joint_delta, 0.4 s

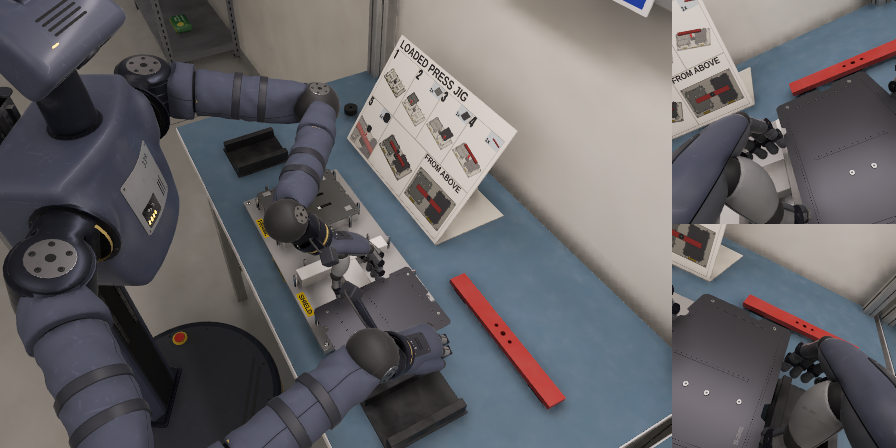R joints 71 56 -75 101 81 -51 21, 567 -189 84, -11 23 -97, 90 44 1, 68, tips 14 5 124, 21 88 126, 4 88 125, -12 89 122, -27 87 110. L joints 80 9 -92 108 43 -106 134, 486 -48 84, 15 -22 -96, -82 -57 0, 68, tips 12 -5 125, 20 -88 125, 4 -88 125, -12 -89 122, -27 -89 109. Torso joints 680. Base. Camera 475 -618 897, -4 66 -75, 100 4 -1

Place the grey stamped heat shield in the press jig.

R499429473601340470725501t505499500i502500500m500500500r500500500l499502499 L520647455673502510537499t503500500i501500500m500500500r500500500l499498499 T502 B500500500
